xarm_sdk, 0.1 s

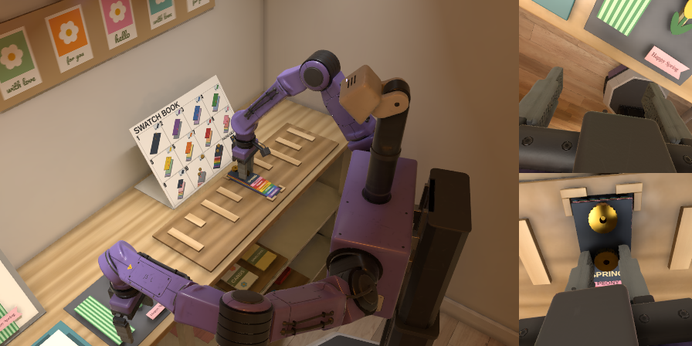R 488 -336 47, 0 0 -100, -23 -97 0, 31. L 544 339 123, 0 0 -100, 0 -100 0, 94. Camera 69 904 1150, 22 -73 -65, -96 -28 0
right.set_servo_cartesian([488.4, -336.1, 47.3, 180.0, -0.2, -13.2])
right.set_gripper_position(282)
left.set_servo_cartesian([544.1, 339.5, 123.1, 180.0, 0.0, 0.0])
left.set_gripper_position(850)

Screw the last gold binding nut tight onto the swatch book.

right.set_servo_cartesian([488.3, -336.1, 47.1, 180.0, -0.2, 24.8])
left.set_servo_cartesian([544.2, 339.5, 123.1, 180.0, 0.0, 0.0])
